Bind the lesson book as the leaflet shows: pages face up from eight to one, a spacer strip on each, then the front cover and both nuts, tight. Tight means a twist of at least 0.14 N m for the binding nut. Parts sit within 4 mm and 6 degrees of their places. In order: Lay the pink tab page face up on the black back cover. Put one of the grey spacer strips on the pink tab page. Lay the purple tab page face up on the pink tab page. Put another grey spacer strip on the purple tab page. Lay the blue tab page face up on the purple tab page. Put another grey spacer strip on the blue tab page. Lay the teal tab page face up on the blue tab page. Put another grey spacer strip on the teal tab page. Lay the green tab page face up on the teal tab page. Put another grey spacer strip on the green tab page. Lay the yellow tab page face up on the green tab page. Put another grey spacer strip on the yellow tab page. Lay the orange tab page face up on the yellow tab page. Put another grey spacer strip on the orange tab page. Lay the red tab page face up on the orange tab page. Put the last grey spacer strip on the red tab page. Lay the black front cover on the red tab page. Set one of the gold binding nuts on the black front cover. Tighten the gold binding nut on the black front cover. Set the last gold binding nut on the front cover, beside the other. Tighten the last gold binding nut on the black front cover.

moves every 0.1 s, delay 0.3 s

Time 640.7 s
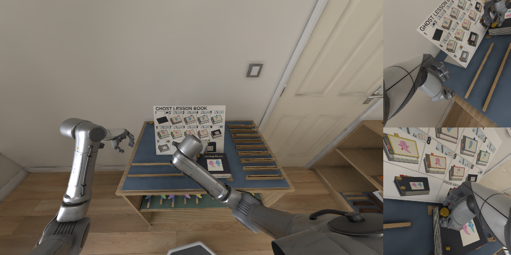C542 R509650359500600500549500587034t514525634i526576635m506576635r489544570e555642287 L416629354501600501450501413033t515474634i526425635m507425636r489457571e403631267 E488541

R502499499500447501500e564488506
R502499498500444501500
R501498499500443501500
R500498499500443501500
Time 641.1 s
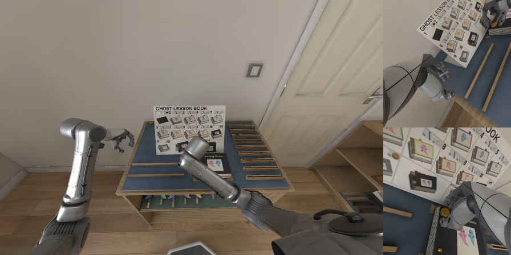C542 R509651359501600500513500599034t514525634i526576635m507576635r489543571e568641288 L416629354501600501450501413033t515474634i526425635m507425636r489457571e403631266 E488541

R500498499500443502500
R501498499499443502500
R502498500499444502500e527452538
R501498500499444501500
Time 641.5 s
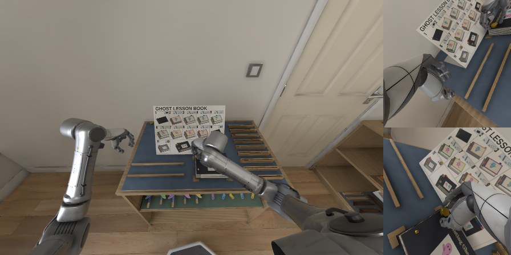C542 R509651359502600501438501579034t514525634i526576635m507576635r489543571e592631294 L416629354501600501450501413033t515474634i526425635m507425636r489457571e403631267 E488541

R500498500499444501500e495462541
R500497500498444501500
R500497499498443501500
R499497499499444500500
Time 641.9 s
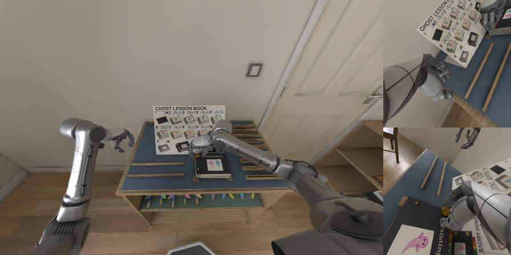C542 R509651359502600501402501521034t514525634i526576635m507576635r489543571e604613308 L416629354501600501450501413033t515474634i526425635m507425636r489457571e403631266 E488541

R499497499499459500500
R499498499499480500500
hold
Ri500499500
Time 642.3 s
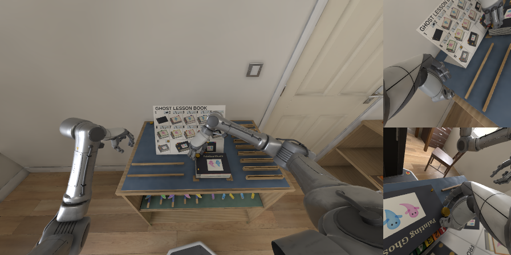C542 R509651360500600502422501437034t514525634i526576635m507576635r489543571e594601323 L416629354500600501450501413033t515474634i526425635m507425636r489457571e403631266 E488541

Rt501504500i500496500m500496500
Rt501505500i500495500
Ri500495500m500495500
Rt501504500i500495500m500495500
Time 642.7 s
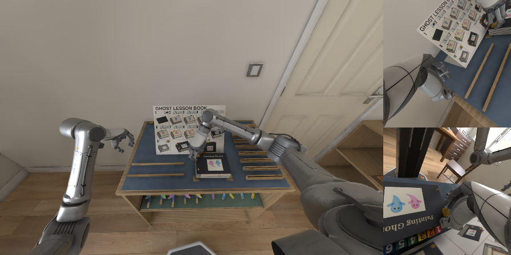C542 R509650360500600501435500424034t514525634i526576635m507576635r489543571e590599326 L416629354501600501450501413033t515474635i526425635m507425636r489457571e403631266 E488541

Rt501504500i500495500m500495500
Ri500494500m500495500
Rt500501500i499499500m500499500
Rt501508498i499496498m499497498r500500499
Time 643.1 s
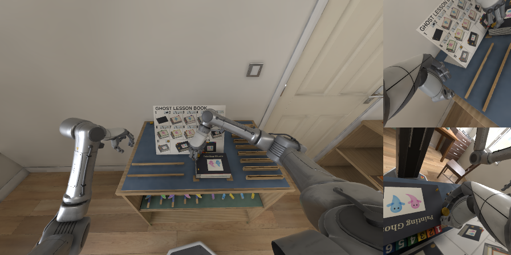C542 R509650360500600501435500424023t515530634i526569636m507570635r489543571e590599326 L416629354501600501450501413033t515474634i526425635m507425636r489457571e403631266 E488541

Rt501516495i498493497m499493497r500500497
Rt502520494i498490497m499491496
Rt501519494r500500497
R500498499t501519494i499490497m500491496r500500497
Rt501519494m500491497r500500497
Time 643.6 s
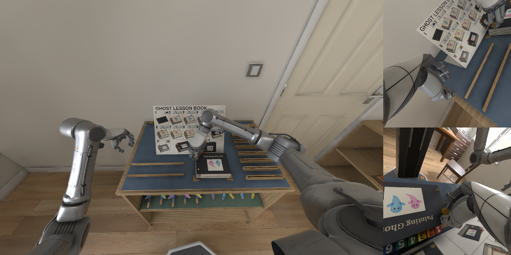C542 R509650360500600501435500424019t515532634i526567635m507568635r489543571e590599326 L416629354501600501450501413033t515474634i526425635m507425636r489457571e403631266 E488541

Rt501519494r500500497
Rt501518494r500501497
R500499499500509500500t501518494r500501497
R500499499500520500500t501519494r500501497
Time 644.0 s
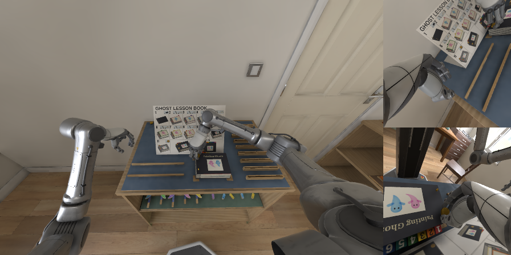C542 R509650360500600501435500424017t516533634i526566635m507567635r489543566e590599326 L416629354501600501450501413033t515474634i526425635m507425636r489457571e403631266 E488541

R501499499500527500500t501519494r500501498
R501499499500529500500t501518494
R500499499500530500500t501518494r500502499
R500499499500530501500t501518494m500491496
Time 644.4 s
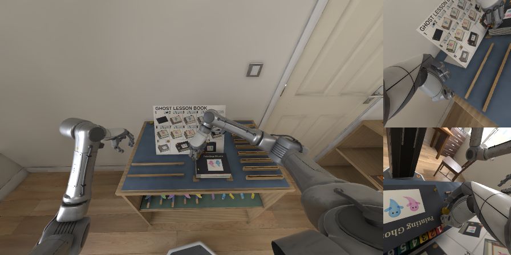C542 R509650360500600501425500433017t516533634i526566635m507567635r489544562e593601324 L416629354501600501450501413033t515474634i526425635m507425636r489457571e403631266 E488541

R500499499501529501500t501518494
R500499499501529500500t500518494e510516480
R500498499501529500500t500518494
R500498499500529501500t500518494
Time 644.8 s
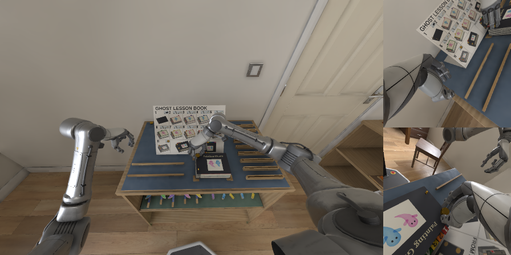C542 R509650359500600500405500470017t516533634i526566635m507567635r489546560e601604317 L416629354501600501450501413033t515474634i526425635m507425636r489457571e403631266 E488541

R500499499500529501500t500518494
R500499499501530500500t500518494
R500499499501530499500t500518494
R500499499501529500500t500518494
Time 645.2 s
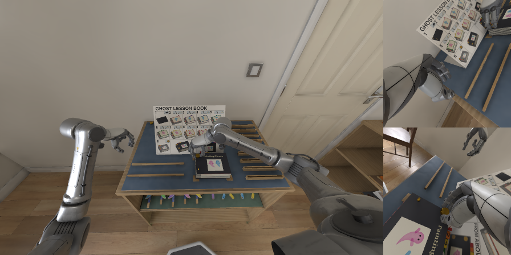C542 R509650359500600500401500510017t516533634i527566635m507567635r489547560e605611309 L416629354501600501450501413033t515474635i526425635m507425636r489457571e403631266 E488541

R500499499500529500500t500518494
R500499499500529500500t500518494
R500499499501529499500t500518494
R500499499501529499500t500518494
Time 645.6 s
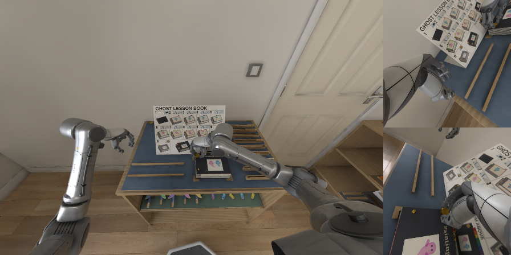C542 R509650359500600500413500550017t516533634i527566635m507567635r489547560e603620302 L416629354501600501450501413033t515474634i526425635m507425636r489457571e403631267 E488541

R500499499500530499500t500518494
R500499499500530500500t500518494
R500499499501530499500t500518494i497490497
R501499500501529499500t500518494i497491497
